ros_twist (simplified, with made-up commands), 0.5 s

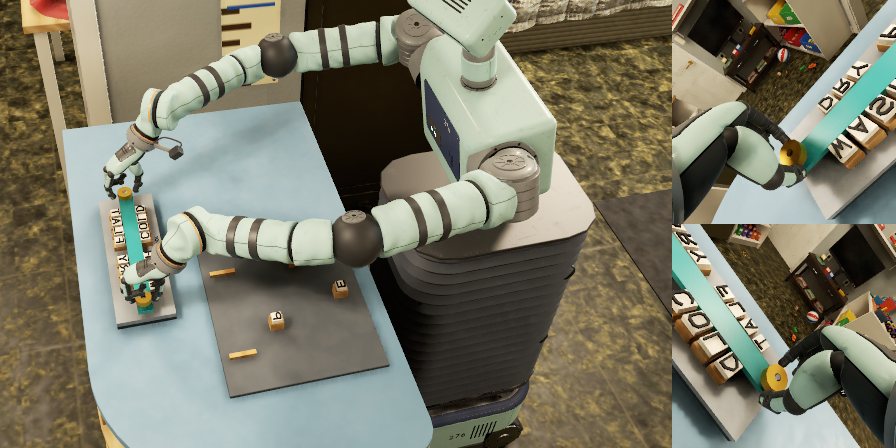R 743 -153 56, 1 0 -100, 98 22 1, 22, tips 13 15 104, 13 63 105, 6 36 63. L 742 138 59, 0 0 -100, -100 6 0, 17, tips 12 -19 104, 13 -59 105, 5 -37 59. Base. Camera 764 1157 1308, -25 -65 -72, -96 28 8

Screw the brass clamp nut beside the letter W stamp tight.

right_twist: {linear: {x: 0.000, y: 0.000, z: 0.000}, angular: {x: 0.00, y: 0.00, z: 0.00}}
right_gripper: {position: 0.022}
right_thumb: {thumb_x: 0.000, thumb_y: 0.000, thumb_z: 0.000}
right_index: {index_x: 0.000, index_y: 0.000, index_z: 0.000}
right_middle: {middle_x: 0.000, middle_y: 0.000, middle_z: 0.000}
left_twist: {linear: {x: 0.000, y: 0.000, z: 0.000}, angular: {x: 0.00, y: 0.00, z: 0.00}}
left_gripper: {position: 0.000}
left_thumb: {thumb_x: -0.012, thumb_y: -0.015, thumb_z: -0.002}
left_index: {index_x: 0.007, index_y: 0.014, index_z: -0.002}
left_middle: {middle_x: 0.000, middle_y: 0.000, middle_z: 0.000}
cmd_vel: {linear: {x: 0.000, y: 0.000}, angular: {z: 0.000}}
